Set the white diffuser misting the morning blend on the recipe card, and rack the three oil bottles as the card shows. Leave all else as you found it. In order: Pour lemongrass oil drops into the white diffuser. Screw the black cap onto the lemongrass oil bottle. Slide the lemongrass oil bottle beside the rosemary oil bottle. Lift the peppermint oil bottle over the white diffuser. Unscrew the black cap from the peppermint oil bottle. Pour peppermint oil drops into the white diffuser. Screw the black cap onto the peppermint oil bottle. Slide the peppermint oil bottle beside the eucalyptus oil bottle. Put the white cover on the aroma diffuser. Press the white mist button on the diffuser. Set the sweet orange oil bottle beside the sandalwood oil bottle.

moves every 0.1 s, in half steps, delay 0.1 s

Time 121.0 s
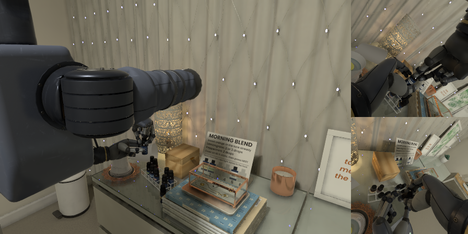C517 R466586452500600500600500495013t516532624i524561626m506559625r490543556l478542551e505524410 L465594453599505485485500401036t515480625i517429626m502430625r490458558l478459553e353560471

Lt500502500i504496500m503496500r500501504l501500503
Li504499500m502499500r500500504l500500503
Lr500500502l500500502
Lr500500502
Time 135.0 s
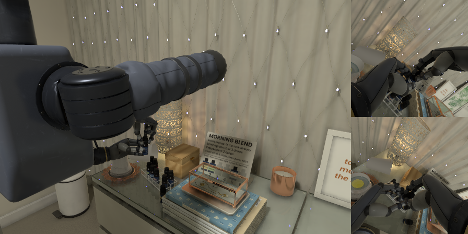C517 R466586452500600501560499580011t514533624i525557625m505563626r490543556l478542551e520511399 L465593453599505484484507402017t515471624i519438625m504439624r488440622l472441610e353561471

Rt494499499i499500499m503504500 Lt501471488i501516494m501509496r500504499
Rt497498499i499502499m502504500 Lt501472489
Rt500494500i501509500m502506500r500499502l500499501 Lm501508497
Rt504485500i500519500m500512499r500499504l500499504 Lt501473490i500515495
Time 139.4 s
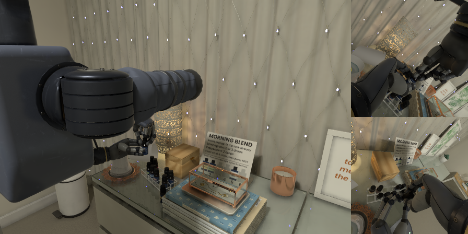C517 R467586452500600499600500494013t515531624i523560625m506559625r490542557l478541552e506524410 L465593453599505484484507402019t515472624i520438625m505438625r487440623l472441610e353561471

Rr500501499l500501499 Lt500502500i500497500m500497500r500497500l500497500
Lt500503500i500496500m500496500r500495500l500495500
Lt500506500i500493500m500493500r500490499l500492500
Lt500504500r500490499l500491500
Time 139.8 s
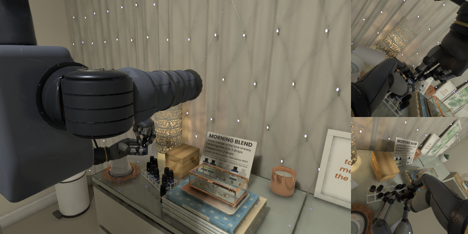C517 R467586452500600499600500494013t515531624i523560625m506559625r490542556l478542551e506524410 L465593453599505484484507402026t515475625i520434626m505435625r487436623l472437610e353561471

Lt500502500i501496500r501494499l501491500
Lt500499500m499498500
hold
hold
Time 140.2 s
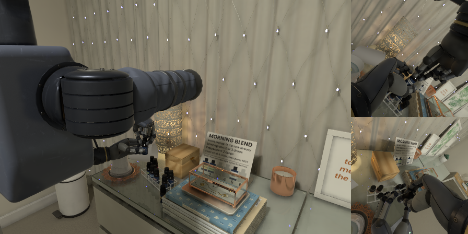C517 R467586452499600499600500494013t516531624i523560625m506559625r490542556l478542551e506524410 L465593453599505484484507402033t515478625i521429626m504430625r488428622l473427610e353561471

L504500499
L505500497t500494500i500506500m500505500r500505500l500504500
hold
Lt500494500i500506500r500505500
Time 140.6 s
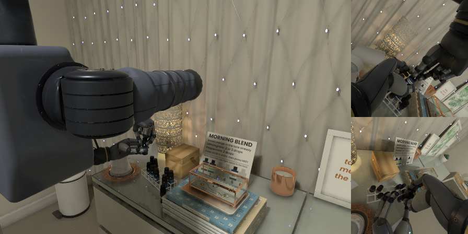C517 R467586452499600499600500494013t516531624i523560625m506559625r490542556l478542551e506524410 L465594453599505484484507402028t515475625i521432626m504432625r488431622l473429610e354561471

L500500500t500495500i500506500m500505500r500505500l500505500
Lt500500499i500504500r500505500l500505500
Li500501499m500505500r500505500l500505500
Lt500493498i500505498m500500499r500506500l500507500
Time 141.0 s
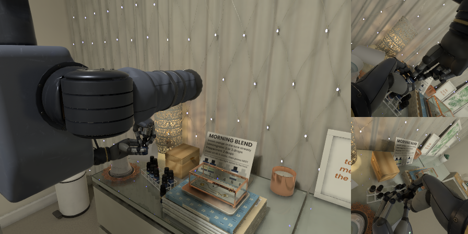C517 R467586452500600499600500494013t516531624i523560625m506559625r490542556l478542551e506524410 L465594453599505484484507402022t515473625i521436626m504437625r488437622l473435610e354561471

Lt501480495i500510497m500502499
Lt503469490i499515496m500504498r500504499
Lt503467487i499517494m501507497r500505498
Li499518493r500506498
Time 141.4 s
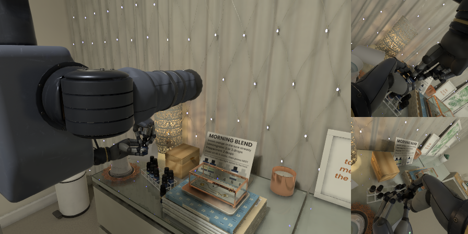C517 R467586452500600499600500494013t516531624i523560625m506559625r490542556l478542551e506524410 L465594452599505484484507402019t515471624i521437626m504437625r488439622l473441610e354561471

hold
Rt500522492r500501500 Lr501506498
hold
hold
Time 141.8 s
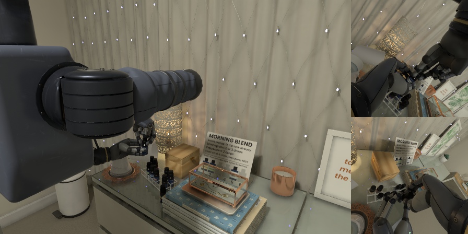C517 R467586452500600499600500494013t516531624i523560625m506559625r490543556l478542551e506524410 L465594452599505484484507402018t516470624i520437626m505437625r487439622l473441610e354561471

R500498500500472500500 L502500500499500496500
R500498500502444500500e523456488 L502500500499500492500
R500500498502432500500 L502500498499500492500
R500498498500432500500e530460479 L502500498499500494500
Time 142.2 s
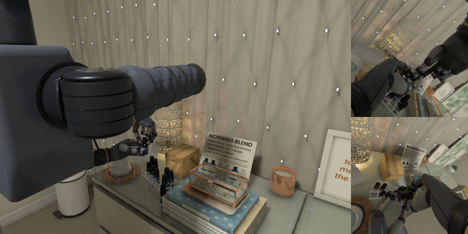C517 R467586452500600500598500521013t516531624i523560625m506558625r490543556l478542551e508520408 L466594453599502484484507402018t516470624i520437625m505437624r488440622l473441610e354562470

R500500498500434500500 L502500500499500496500
R500500500500438500500e544492469
R500498500500460500500 L500500500
R500500498
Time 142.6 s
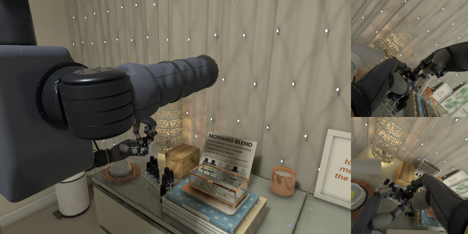C517 R467586452500600500578500563013t516531624i523560625m506558625r490543556l478542551e516514403 L466593453599499484484507402018t516471624i520437625m505438624r488440622l473441610e355563470

Lt501469488i500518494m500506498
hold
R500500500500492502500t499522492m500490495
R500500500500456502500i498488496m500490496
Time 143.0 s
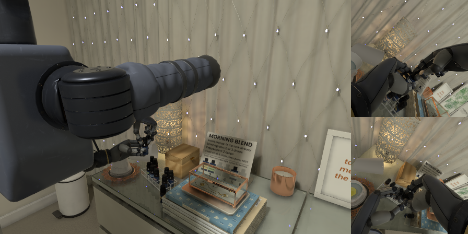C517 R467586452501600500576500565013t516531624i523560625m506558625r490543556l478542551e517514402 L466594452599499484484507402018t516471624i521437626m504438625r488440622l473441610e355563470

R500500500500418500500t498521493e551480452
R500498498500400500500
R500498498500396502500e559480433
R500500500500396502500
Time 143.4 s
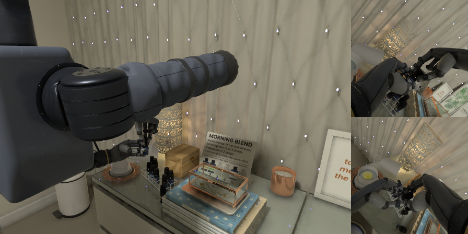C517 R467586452501600499534500594013t515531624i523559625m506559625r490543556l478542551e526511393 L466594452599499484484507402018t516471624i522437626m504438625r488440622l473441610e355563470

R498500500500400502500t500520493i499489496m500490496e531468453
R498500500500420502500
R500498500502442502500e493456493
R500500500500452502500 Lt501469487r501507497
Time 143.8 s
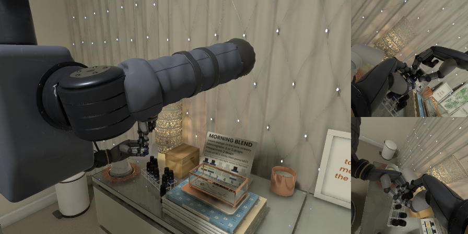C517 R466586452501600499460501591013t514530624i525559625m507559626r490543556l478542551e533505384 L466594452599499484484507402018t516471625i522438626m504438625r488440622l473441610e355563470

R500500500500456500500
R500500502500456500500e507516497
R502500500500452500500
R502500498500450502500
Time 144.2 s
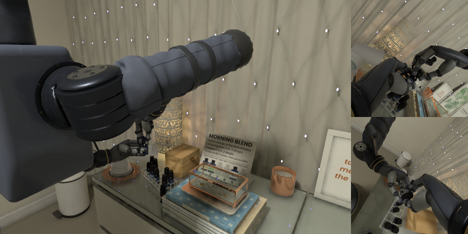C517 R466586453501600500431501573013t514530624i525559625m507559626r490543556l478542551e532500384 L466594453599499484484507402018t516471624i522437626m504438625r488440622l473441610e355563470

R500500500500448502500
R498500500500442500500
R498500500500428500500t502520493
R498500500500414500500e472552540
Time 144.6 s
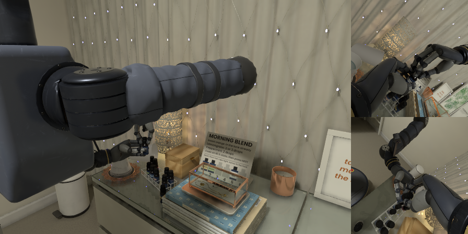C517 R466585452501600500408501538013t514531624i525559625m507559626r490543556l478542551e535515384 L466594452599499484484507402018t516471624i522437626m504438625r488440622l473441610e355563470

R500502500500404500500
R498500500502398500500e444524563
R498500498500396500500
R498500498500396498500e424504570
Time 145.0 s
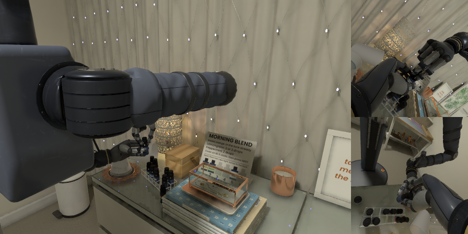C517 R466585452499600501406500467013t515530624i525559625m507559626r490543556l478542551e526524394 L466594452599499484484507402018t516471624i522437626m504438625r488440622l473441610e355563470

R500500500500394498500
R500500500500400498500t501517495i498492497m499492496e426494552
R500498500500436498500t500506499i499497499m500497499
R502500498501474496500t500499500i500501500m500501500
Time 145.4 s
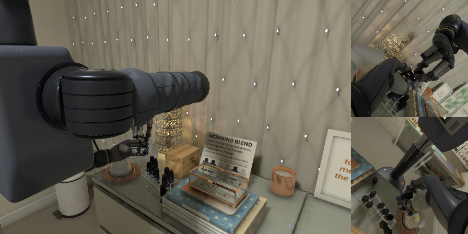C517 R466585452498600500452499412014t516530624i525559625m507559626r490543556l478542551e511525407 L466594453599499484484507402018t516471624i522438626m504438625r488440622l473441610e355563470

Rt499498500i500502500m500503500
Rt499498499i500503500m500504500
Rt499497500i500504500m500505500
Rt500491500i500512500m500512500r500500503l500499501
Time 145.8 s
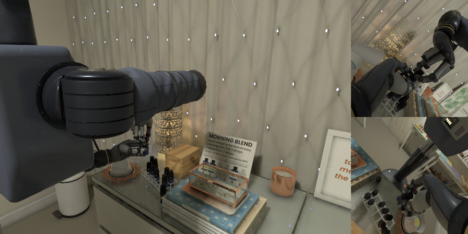C517 R466585452500600500457500410019t515527624i525561625m507562626r490543556l478542551e508524408 L466594452599499484484507402018t516471624i522437626m504438625r488440622l473441610e355563470

Rt500493500i499510500r500497506l501498505
Rt500497500m499507500r500498504l500498504
Rr500498506l501498506
R500500500500506500500r500499505
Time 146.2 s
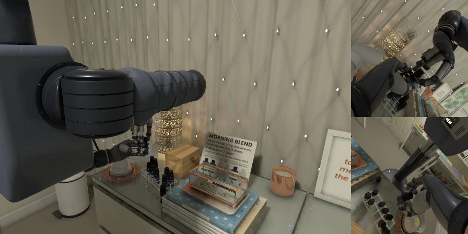C517 R466585452500600500457500410037t515521624i524572625m507573626r490541561l478540555e508524408 L466594452599499484484507402018t516471624i522437626m504438625r488440622l473441610e355563470

R500498500500540500500l501499504
R500498500500580500500e558500462
R502498498502600500500
R504498499502604500500e579498433
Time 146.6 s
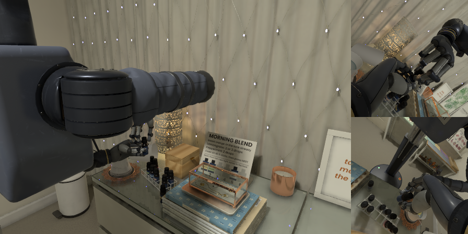C517 R466585452501600500426501433036t515521624i524572625m506573626r490540566l479539559e514525404 L466594453599499484484507402018t516471624i522437626m504438625r488440622l473441610e355563470

R502498498500604502500e574492430
R500498500500604502500 Lt500469488m500505499
R498498500502604500500e557466435
R498498500502602500500e538436450
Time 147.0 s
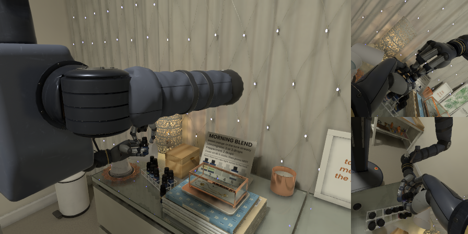C517 R467585452501600500400501506036t515521624i524572625m506573626r490540566l479539559e530523390 L466594452599499484484507402018t516471624i522437626m504438625r488440622l473441610e355563470

R498498498502584502500e518426469
R500498498502562502500
R500498502502552500500e486424499
R500502502500550500500
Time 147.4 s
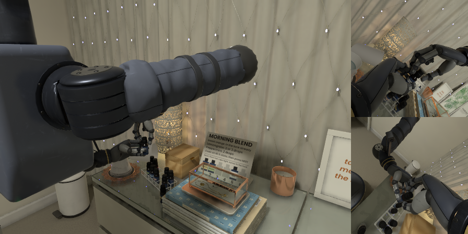C517 R467585452501600500420501560036t515521624i524572625m506573626r490540566l479539559e534509383 L466594452599499484484507402018t515471624i522437626m504438625r488440622l473441610e355563470

R498500498500546500500e468422510
R499500496500544500500e483464505
R498500498500542500500e507512497
R500500500500542500500e521548494
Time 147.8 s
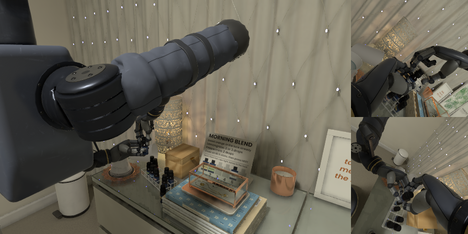C517 R466585452501600500444501583036t515521624i524572625m506573626r490540566l479539559e529495385 L466594452599499484484507402018t515471624i522437626m504438625r488440622l473441610e355563470

R502500502500542500500e523562494
R502500502500560500500e516570503
R500500502500582500500
R498498502502598500500
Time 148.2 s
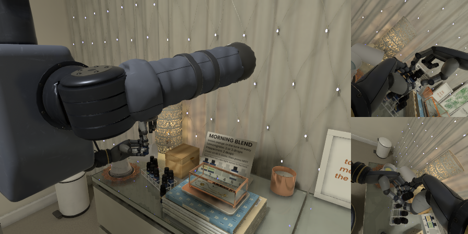C517 R467585452500600499482501598036t515521624i524572625m506573626r490540566l479539559e533507384 L466594452599499484484507402018t515471624i522437626m504438625r488440622l473441610e355563470

R498498502500602498500i500499500m500498500e448520564
R500502502500604498500t500505500i500495500m500494500
R500502500500604498500e431520569
R498502498498576498500i500495500m500494499
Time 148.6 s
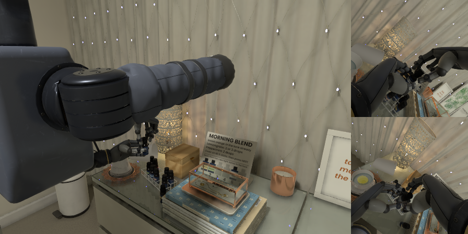C517 R466585452499600500556500583030t515524624i524569625m506569626r490540566l479539559e525514395 L466594453599499484484507402018t515471624i522437626m504438625r488440622l473441610e355563470

R498502498498534498500t500504500i500495500m500494499
Rt500504500i500495500m500494500
Rt500504500i500495500
Rt500504500i500495500m500495500
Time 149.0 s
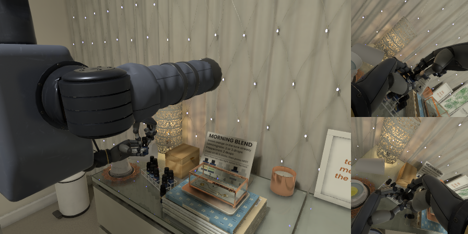C517 R466585452500600500575500566019t515529624i524563625m506562625r490540566l479539559e518516402 L466594452599499484484507402018t515471624i522437626m504438625r488440622l473441610e355563470

Rt500499500i500495500m500500499
Ri500494500
Rt500507499i499498499m500496499
Rt501516496i498495498m500492498r500501498l500501498
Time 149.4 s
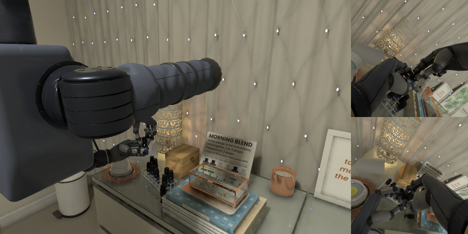C517 R466585452500600500575500567018t515528625i524559626m506562625r490540566l479539559e518516402 L466594452599499484484507402018t515471624i522438626m504438625r488440622l473441610e355563470

Rt501515496m500493498r500500497l501500497
Rt501515495i499493497m500493497l501500497 Lt500471489i498517494m500505498
Rt501515495m500492496r500500497l501500497 Lt500485496i499508498m500502499r500503499
Rr500500497 Lt500501500i501500500m500499500r500499500
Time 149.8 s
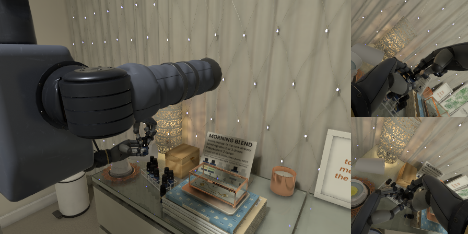C517 R466585452500600500575500567014t516531624i524560625m506561625r490540563l479539556e518516402 L466594452599499484484507402018t515471624i521437626m504438625r488440621l473441610e355563470

Rl500500498 Lt500502500i501498500m500498500r500498500l500498500
Rm499492497r500500497l500500498 Lt500502500i501497500m500497500r500497500l500496500
Lt500503500i500496500m500496500r500496500l500495500
Lt500506499i500493499m500493500r500491500l500489500
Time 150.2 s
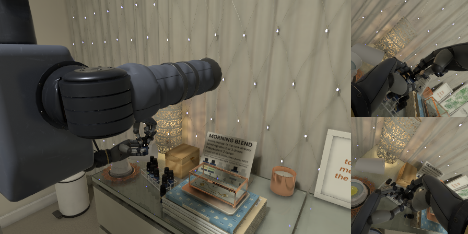C517 R466585452500600500575500567014t516531624i524560625m506560625r491540560l479539554e518516402 L466594452599499484484507402024t515474625i522435626m504435625r488437622l473438610e355563470

Rr500501498l500501498 Lt500504499l500489500
Lt500502500i499497500
Lm500499500
Rr499501499l500501499
